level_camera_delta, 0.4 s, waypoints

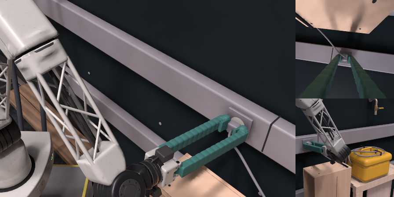R 247 686 682, 76 17 63, -64 2 77, 35. Camera 1636, 0 64 77, 100 0 0

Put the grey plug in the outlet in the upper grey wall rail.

R502497508500496499465
